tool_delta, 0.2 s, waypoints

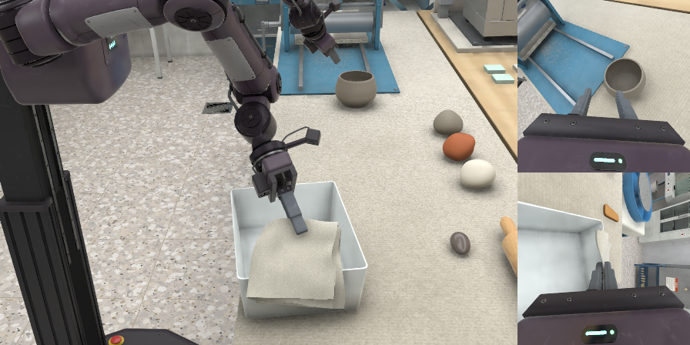R 44 572 853, 33 64 -69, 4 -74 -67, 3. L 192 553 1743, 42 72 56, 48 34 -80, 45. Camera 721, -2 48 88, 100 5 0

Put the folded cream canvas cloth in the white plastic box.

R500491497500500500498 L500500500500500500500
